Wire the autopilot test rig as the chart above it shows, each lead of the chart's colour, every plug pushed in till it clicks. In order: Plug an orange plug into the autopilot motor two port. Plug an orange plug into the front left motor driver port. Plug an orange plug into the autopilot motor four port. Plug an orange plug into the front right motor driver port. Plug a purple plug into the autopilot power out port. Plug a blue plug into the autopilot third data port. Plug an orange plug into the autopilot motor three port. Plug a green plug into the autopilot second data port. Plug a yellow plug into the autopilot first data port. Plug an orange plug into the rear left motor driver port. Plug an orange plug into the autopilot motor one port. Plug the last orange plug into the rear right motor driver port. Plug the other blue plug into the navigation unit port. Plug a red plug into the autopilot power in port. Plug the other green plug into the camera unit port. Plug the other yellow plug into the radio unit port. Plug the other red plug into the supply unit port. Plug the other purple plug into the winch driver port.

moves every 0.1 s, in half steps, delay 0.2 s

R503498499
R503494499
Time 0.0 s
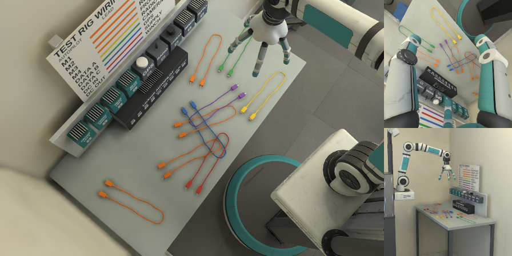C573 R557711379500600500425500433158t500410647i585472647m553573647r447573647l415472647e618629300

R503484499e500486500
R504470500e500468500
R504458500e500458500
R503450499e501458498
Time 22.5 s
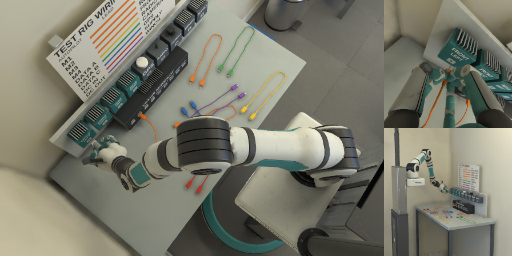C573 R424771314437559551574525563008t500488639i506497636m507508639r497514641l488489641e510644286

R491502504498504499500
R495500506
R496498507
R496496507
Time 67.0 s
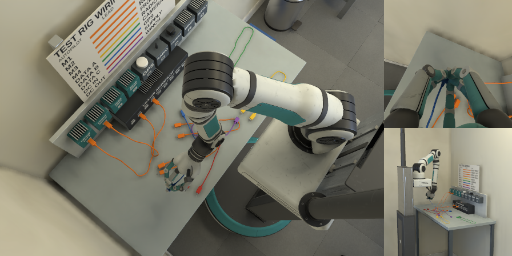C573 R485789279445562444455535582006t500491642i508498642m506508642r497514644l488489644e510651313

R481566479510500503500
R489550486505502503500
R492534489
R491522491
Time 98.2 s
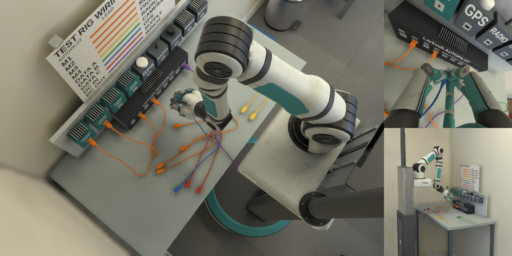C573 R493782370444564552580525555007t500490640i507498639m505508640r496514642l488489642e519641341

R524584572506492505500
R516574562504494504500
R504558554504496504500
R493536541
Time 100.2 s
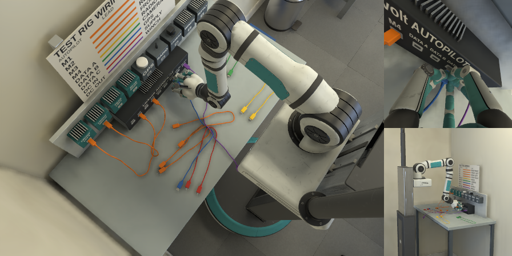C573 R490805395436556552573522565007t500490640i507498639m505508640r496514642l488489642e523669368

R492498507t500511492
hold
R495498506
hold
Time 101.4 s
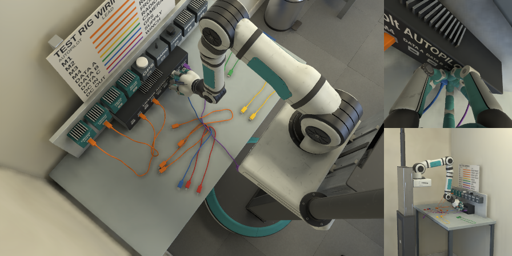C573 R488805397439562550574521564006t500490640i506498639m504508640r495514642l488488642e524665368

hold
R496498504t500508494i488504490m492487489r508483487l518511487
R503498499t500503498i496501497m497495497r503494496l506505496
R506498496t500499500i501500500m500501500r500500501l499500500
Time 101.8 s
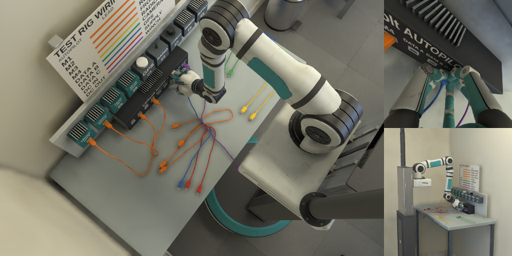C573 R488805397439561550574521564007t500490640i506498639m505508640r495514642l488488642e524665368

R507498495r499500500
R512498495m500501500r500500499
R515498492t500498501i503499501m502503501r498501500l498501501
R517498488t500491503i511496503m506508503r494504501l491501502
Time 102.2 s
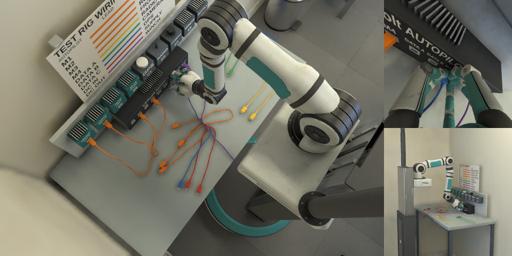C573 R489805396439561550574521564012t500488641i509497640m506510641r494517643l486487643e524665368

R521496486t500493503i509497504m505505503r495501502l493502502
R525492481t500490503i511496504m507508503r493504502l490502502
R529490479t500489503i512496504m507508503r493506502l491501502
R530484475498498499500m507508503
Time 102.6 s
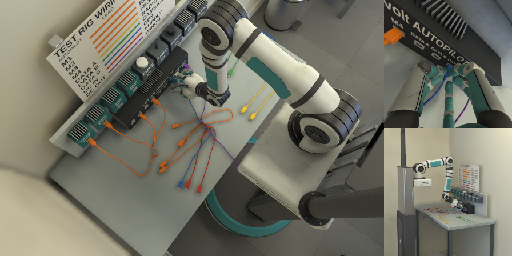C573 R493804393439561550574521564025t500480644i518494643m511516644r489519645l479489645e524665368

R530480468497496501500t500496501i505498502m503503502r497502501l498501501
R517476453492490498500t500496501i505498501m503504501r497503501l497500501
R503476436487480496500t500495500i506498500m503505500r496504500l495500500
R485480428487468496500i506498500r497504500l495499500
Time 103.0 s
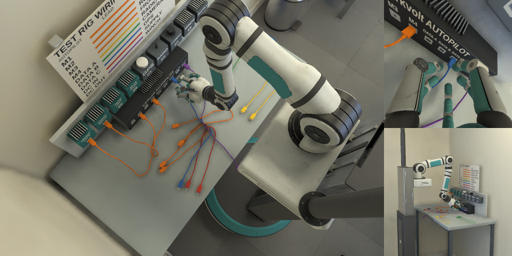C573 R498800385437563545571523566041t500471646i527491646m517523647r483524646l472490647e524661367

R479488427487458494500
R493492434496452498500
R509492442503450504500
R515494443503450504500
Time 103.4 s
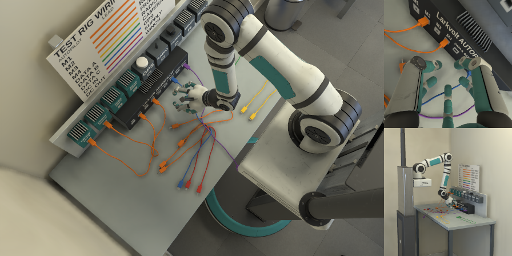C573 R495797368430568522550526583051t500466646i532489646m519527646r480527646l468489647e526655365

R512496445502450501500
R506498452500452500500
R503500459500456500500
R501502467501462503500
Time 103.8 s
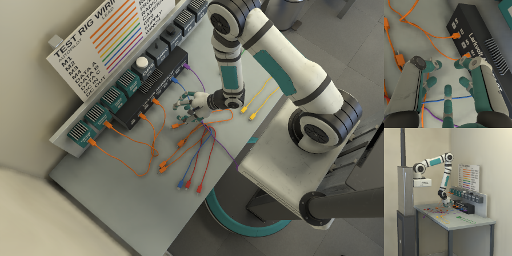C573 R497797356426567496517524595051t500466646i533489646m520528646r480527646l468489647e530655370

R500506473501468503500
R496514480501478503500
R493516487501488503500
R495510493
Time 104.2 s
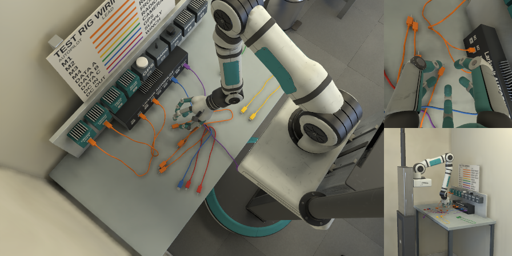C573 R496799349428566480494523597051t500466646i533489646m520528646r480527646l468489647e531656372

hold
hold
hold
R493506501500498500500
R484516501
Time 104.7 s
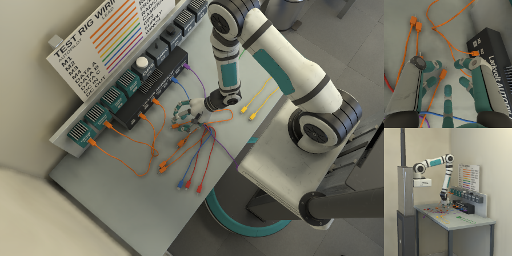C573 R495800348428566478492523597051t500466646i533489646m520528646r480527646l468489647e530658372

R479524501
R481530502500498500500
R486530502
R490528502
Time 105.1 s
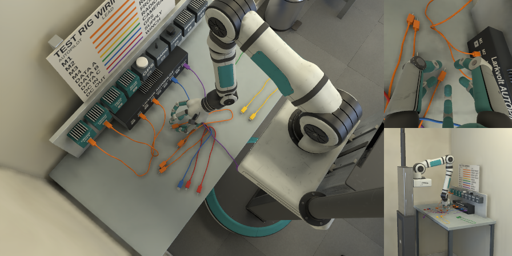C573 R491804348428566477491523597051t500466646i533489646m520528646r480527646l468489647e527663370

R496520500
R501514498t500501500i499500500m500499500r501499500l502501500
R502508501t500505500i496502500m498496500r503496500l505502500
R504506502t500508500i493503500m496493500r504493500l508503500
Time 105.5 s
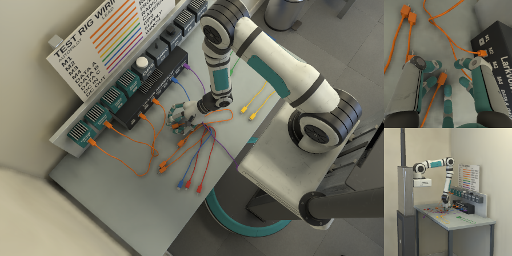C573 R489810348428566477490523597051t500466646i533489646m520528646r480527646l468489647e525668370

R502506501t500510500i490503500m494491500r505492500l509504500
R503506499t500511500i489503500m493491500r506491500l509504500
R503504499t500505500i494502500m497496500r502496500l504502500
R503502499t500504500i495502500m497496500r498501500l498500500
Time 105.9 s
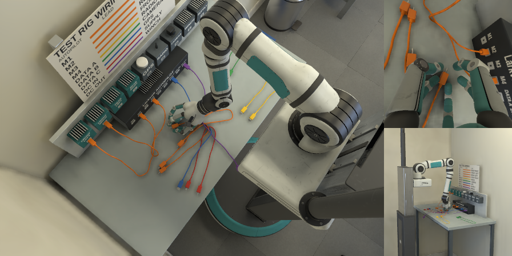C573 R489812348429566477490523597035t500475646i526492647m516521647r486521646l477492646e525669370

R502502501t500501499i498501498m498498498r500496498l503503498
Rt500506497i491503495m494492495r505490495l510505495
Rt500511493i484505490m490486490r509484491l517508490
Rt500515491i480506487m487482487r512479487l522510486
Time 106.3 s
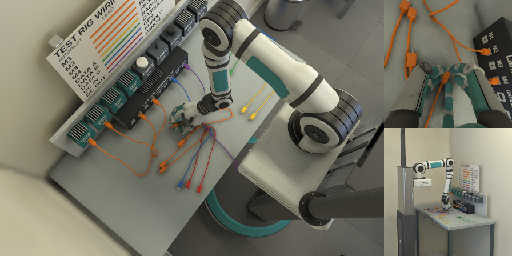C573 R489812348429566477490523597025t500480646i519494646m512516646r489519645l480491646e525670371

Rt500512493i484505490r509480487l519511487
R503496499t500505497i492503495m495493494r504485491l513511491
R503490499t500503498i495502497m496495496r503488493l511511492
R502482501t500504498i494503496m495493495r504486492l512512492
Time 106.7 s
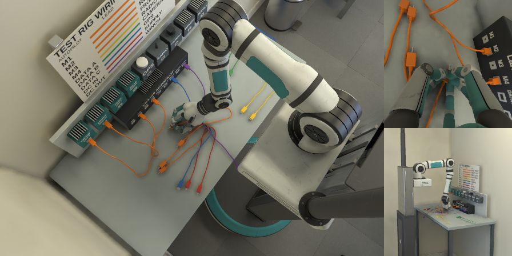C573 R489813348429566477490523597007t500489641i508497639m506508640r496514643l488489643e525670371

R501472503500502500500
R502466505501504498500t500507496i490504494m493490493r506483490l515513489
R503462513503514495500t500513491i483506487m489484486r510477482l523516481
R504460520504524491500t500514491i482506486m488483485r511476481l524516480
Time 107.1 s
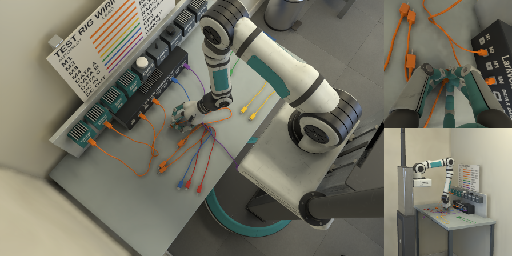C573 R489808349428566478491523597008t500489642i509497640m506508640r496515643l488489643e526664370

R504464522505532489500t500513491m488483484
R503472521506540487500i483506486
R495478511507544490500
R487478503508544493500
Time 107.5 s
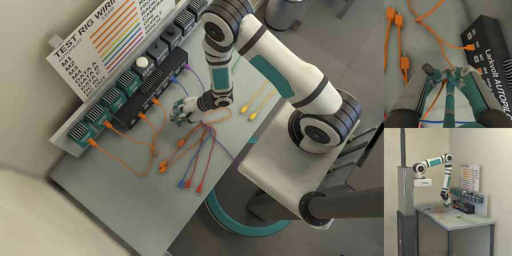C573 R489801354431572494512520597006t500490641i508497639m506508640r497514642l488489643e524653362

R483474498510544494500
R479468501513544496500r510476481
R479456512513542496500
R482454518511534496500
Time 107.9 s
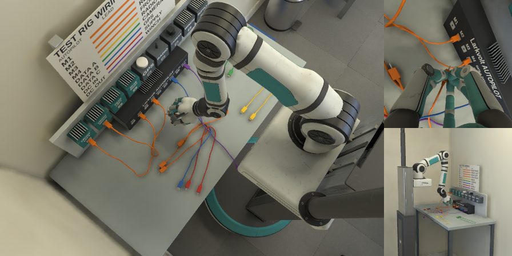C573 R486796355437575521544512589006t500491641i508498639m505508640r497514642l489489643e517646343

R492474512505518498500
hold
hold
R502498501t500508494i488504491m490487489r507480486l518515485
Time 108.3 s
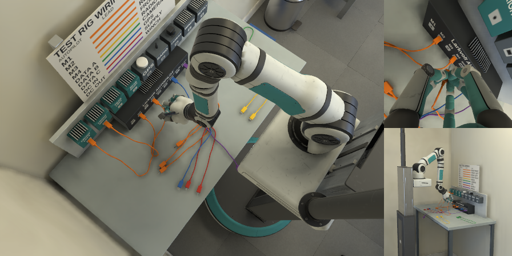C573 R483789358445575537561506579006t500491641i508498639m505508640r497514642l489489643e518640335

R502492501500504500500t500502498i496502497m494493495r502487492l510512492
R496488503502510501500t500496502i504499502m499500501r497493498l502509498
R480492504501524507500t500490504i512497505m503507504r491500502l494506502
R467506504502536514500
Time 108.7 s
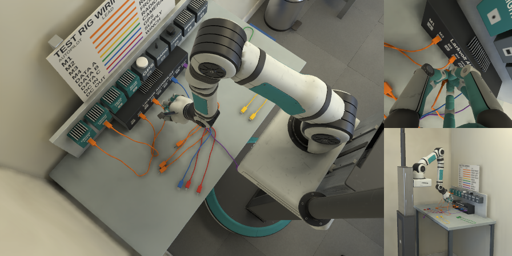C573 R483788359446575538563506577007t500489641i508497640m505508641r496515643l488489643e518640334

R468544493502530523500
R476576481503516530500t500507496i492503495m495493495r505487492l512508492
R478576487502506528500t500518490i477507485m487481485r514476482l525512482
R475558496500500522500t500521486i472509479m484477479r517472476l530514476
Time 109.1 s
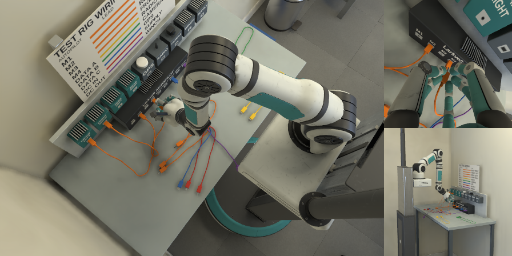C573 R476794358445567550576515563022t500481645i519495644m508514644r489518646l481491646e509654326

R476534508500498513500t500514491i480506485m489484485r512474480l524515480
R479514514t500506496i489504493m497495497r506480488l516512488
R487502512501500503500t500511493i484505488m497491494r507475482l522514481
Ri484504488m499493496r506476483
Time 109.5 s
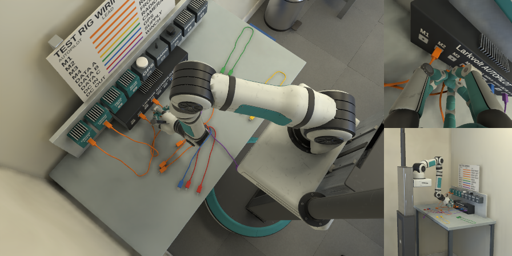C573 R470805358437559551574525562004t500491639i507499638m495501632r500515641l489492642e506667327

Rt500512492i483504488m499492496r506476483l523514480
Rt500512492m500493496l524514480
Rt500512492m501494498r505477484
Rt500512492i483503488m503496500
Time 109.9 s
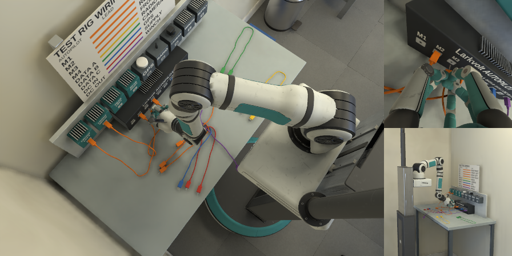C573 R468805359437558552574525562003t500491640i506500638m493498630r502512639l488492643e506667327

R501500498501504503500l525513479
R499500497502510505500i484503488m502496500
R496500498502510505500t500506496i491501494m506501505r500484491l518511486
R496500503t500501500i498499499m510507509r496491497l510508492
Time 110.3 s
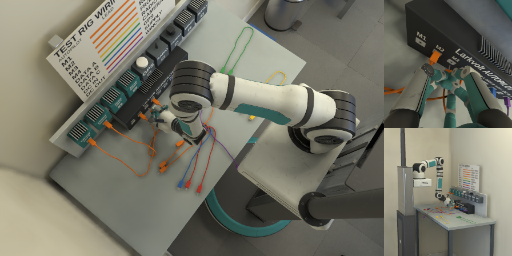C573 R468806359437557553575526561003t500491640i506500638m493497630r502512640l488492643e505668325

R496498507t500495503i506497504m514512513r491498502l502505498
R494498508t500491504i511496506m517516515r487502505l496503501
R492498507i510496505
R491498509t500506497i492502495m503501502r501487494l513507492
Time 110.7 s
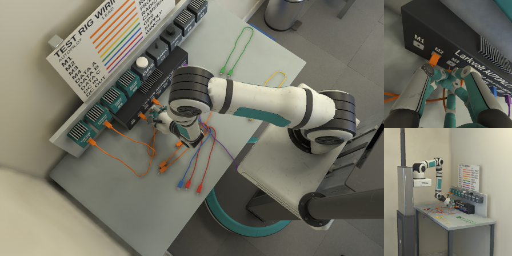C573 R467806360438556556577527558004t500488642i510499641m496500633r499514642l486493644e505669325

R494498508t500518489i476507483m489484486r513476482l527511480
Rt500521487i472508479m484478479r516472477l532513475
R498496504i478507483m487482483l528515477
Rt500512492m492486488
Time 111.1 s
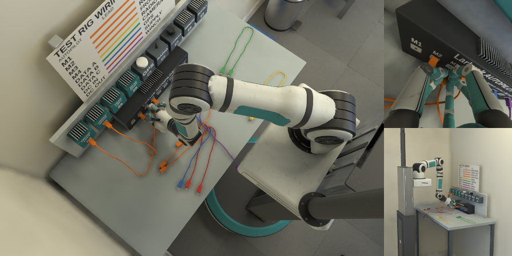C573 R465806361438556555577526559004t500491640i509497640m503505639r497515643l488491644e505669326

Rt500513492m495488490
Rl524511480
R497498505499500497500
R488494510496500496500t500490507i508495507m512510511r492499504l495501504
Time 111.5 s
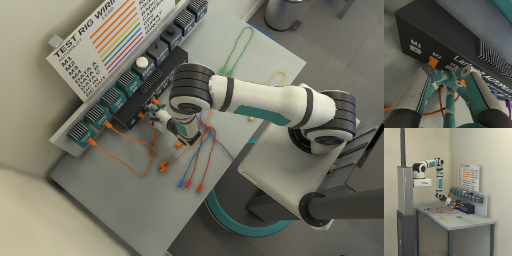C573 R464806361438556556577527558001t500493640i508499640m497502635r498514643l490494643e505669327

R487494513494500495500t500492507i506496507m511510511r493498504l496501504
R490494511496500496500t500491505i506496504m511509509r494497501l497502502
Rt500500499i498500499m504503503r502493497l505503498
Rt500508495i491503494m495491494r509487491l514505492
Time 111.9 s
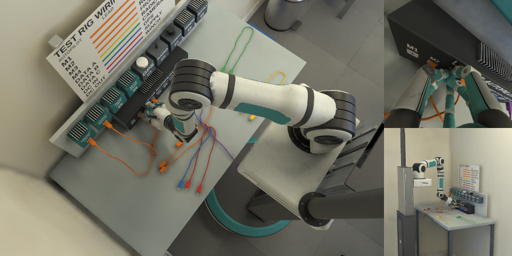C573 R463805363440560554578525558010t500486645i511497644m503507643r491514647l486495646e506666329

Rt500509496i491502495m493488493r509488492l514504492
Rt500512494i487503491m490484488r511485488l517505488
Ri489503492m491485489r510486489l515505489
R503498499t500507496i492502495m493488492r508490492l511504492
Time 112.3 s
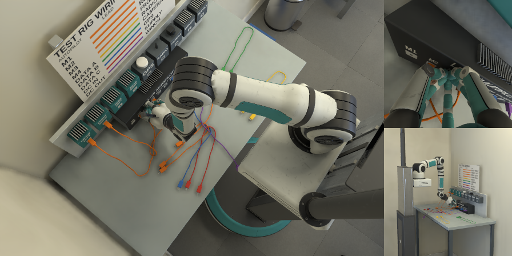C573 R462805363441560554578526558005t500489643i506498641m505509644r494508644l492497643e506666329

R509498496t500501500i501499501m499496498r502498498l502501499
R516498490t500492503i511496505m506506502r495507502l490497503
R522496487t500487503i516495505m509511502r492511503l486496503
R527492482t500486502i517494504m510512502r491512502l484495502
R534488477t500486501i516495502m509512502r491512502l485495502
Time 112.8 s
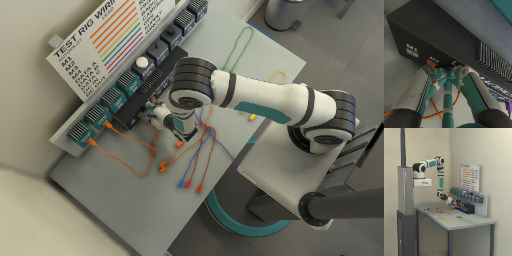C573 R464805362441560554578525558012t500485645i511496644m507511645r492511645l488496645e506665328

R535484475t500490500m507509501r494509501l489496501
R534482477i507498500
R535480479r498503500
R536480482
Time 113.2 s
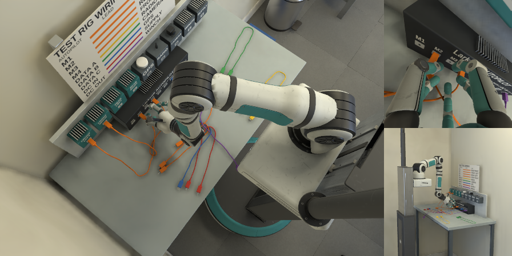C573 R470802357441560554578525558044t500469647i528491647m517524647r482524647l472491647e506663323

R524486488
hold
hold
R504496502498494495500t500501500i499500500m499499500r501499500l502501500
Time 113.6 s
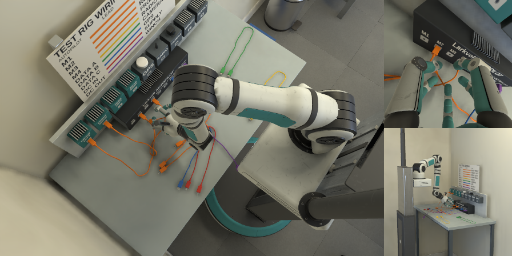C573 R476799353440560554578526558048t500468647i530490647m519526647r481526647l470490647e507660321

R506492501496486489500t500505500i496501500m497496500r503496500l505502500
R508492502496480487500i495501500
R510494503494472486500t500505500i495502500m497496500r503495500l506502500
R515494505495464488500t500504500i495502500m497497500r503496500
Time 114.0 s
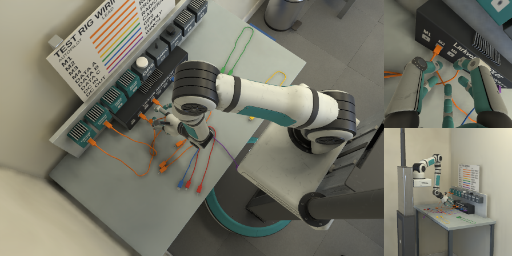C573 R476799353440564548575522563044t500470647i529491647m518524647r483524647l472491647e508656325

R521494508496458494500t500506498i493503497m495493497r505493497l508503497
R522494509496456498500t500501500i499500500m499499500r501499500l501500500
R521496508493454501500t500501500i500500501
R519498512493454501500t500499501i502499501m501502501l497499501
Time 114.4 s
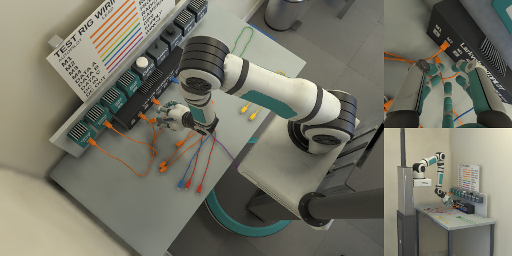C573 R479798354435570529556519581030t500476646i522493646m513519646r487518646l479493646e513653341

R517500515496454500500
R512500515496454503500
R510500516497456505500
R509502513499462506500
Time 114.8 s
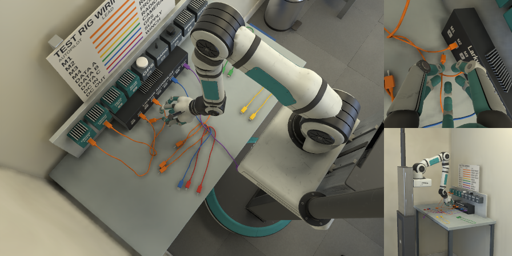C573 R482798356429570503526522594033t500476647i523492646m514520647r486520647l477492647e523652360

R509504509499468506500
R508508506499476506500
R506510505499484506500
R505506503
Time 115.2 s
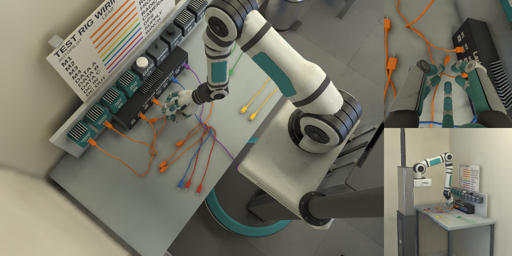C573 R484799358428567483499523597033t500476647i524492646m514520647r486520647l477492647e529656370

R504502502500498500500
R503500499500498500500
hold
hold
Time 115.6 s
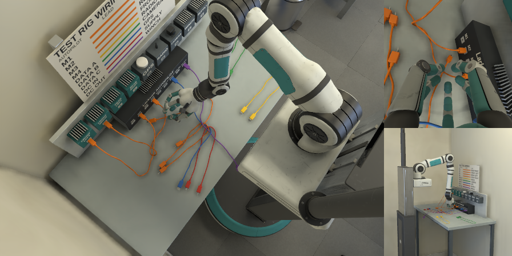C573 R484800358428566479493523597033t500476647i524492646m514520647r486520647l477492647e530657372

R500506500
R496516498500498500500
R496518498
R500516500500498500500
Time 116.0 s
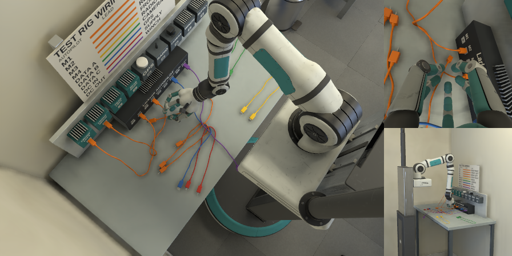C573 R484802358428566479493523597033t500476647i524492646m514520647r486520647l477492647e529659372

R502516501
R502514501
R502512501
R502510501
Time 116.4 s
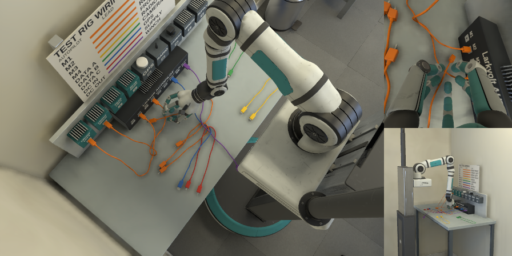C573 R483806358428566478491523597033t500476647i524492646m514520647r486520647l477492647e528663372

hold
R504500500
Rt500502500i499500500m499498500r501498500l502501500
Rt500505500i496501500m497496500r503495500l505502500
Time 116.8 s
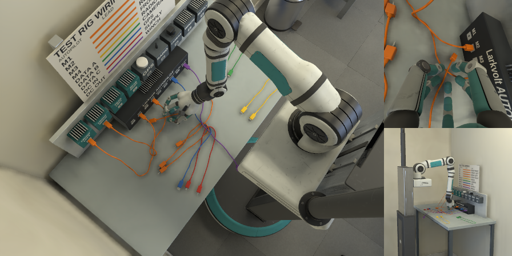C573 R483808358428566478491523597033t500476647i524492646m514520647r486520647l477492647e528665373

Rt500509500i493503500m495493500r504495500l508503500
Rt500505500i490503501m497496500r504495500l505502500
Rt500505500i496502500m497495500r504495500l506502500
Rt500504500i495502500m498496500l505501500
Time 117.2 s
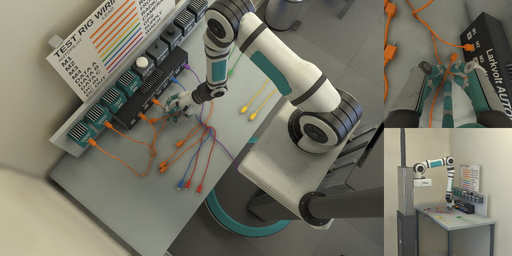C573 R484808358428566478491523597022t500482647i520494647m511516647r488516647l481494647e528665373

Rt500504498i496501497m497496497r503496497l505501497
Rt500509495i488504493m492490493r507490493l512504493
Rt500501499i499500499m499499499r501498499l502501499
R502500501t500499502i501500502m501501502r499500502l499501502
